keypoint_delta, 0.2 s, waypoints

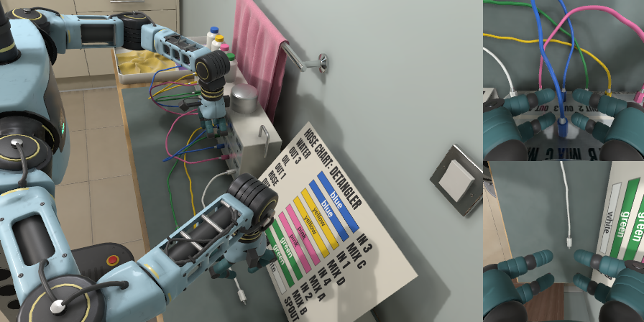R 65 679 385, 0 100 0, 94 0 34, 24, tips 19 -20 109, 19 20 109, -19 20 109, -19 -20 109. L -14 696 823, 4 100 1, -32 0 95, 20, tips 19 18 109, 19 -18 109, -19 -18 109, -19 18 109. Base. Camera 1590, 7 69 72, 99 -10 0

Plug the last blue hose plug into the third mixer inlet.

R501500500493499499502500502t500500500i500501499m500500500r500499499 L501496500493500502496500493t500500500i500500499m500500500r500500500 B500500500
